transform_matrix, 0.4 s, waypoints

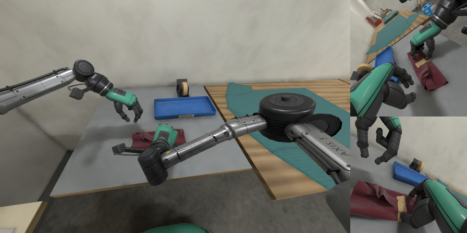R 469 -3 25, 40 0 -92, 87 -32 38, 18, tips 15 24 124, 16 70 126, 6 43 74, -10 40 66, -21 39 59. L 541 117 82, -8 -3 -100, 1 100 -3, 16, tips 15 -31 124, 23 -62 125, 6 -63 125, -10 -40 66, -22 -39 59. Base. Camera 177 -12 431, 71 -11 -69, -12 -99 2
right matrix: 0.297 0.868 0.397 0.469 0.946 -0.323 -0.002 -0.003 0.127 0.377 -0.918 0.025; gripper: 0.018; thumb: 0.015 0.024 0.124; index: 0.016 0.070 0.126; middle: 0.006 0.043 0.074; ring: -0.010 0.040 0.066; little: -0.021 0.039 0.059
left matrix: -0.996 0.009 -0.084 0.541 0.012 0.999 -0.032 0.117 0.084 -0.033 -0.996 0.082; gripper: 0.016; thumb: 0.015 -0.031 0.124; index: 0.023 -0.062 0.125; middle: 0.006 -0.063 0.125; ring: -0.010 -0.040 0.066; little: -0.022 -0.039 0.059
base: 0.000 0.000 0.000

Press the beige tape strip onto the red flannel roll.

right matrix: 0.297 0.867 0.400 0.484 0.946 -0.323 -0.003 -0.003 0.127 0.379 -0.916 0.043; gripper: 0.017; thumb: 0.015 0.024 0.125; index: 0.015 0.069 0.126
left matrix: -0.999 -0.003 -0.051 0.515 0.013 0.947 -0.320 0.112 0.049 -0.320 -0.946 0.076; gripper: 0.022; thumb: 0.015 -0.028 0.124; index: 0.023 -0.065 0.125; middle: 0.006 -0.066 0.125; ring: -0.010 -0.041 0.066; little: -0.021 -0.039 0.059
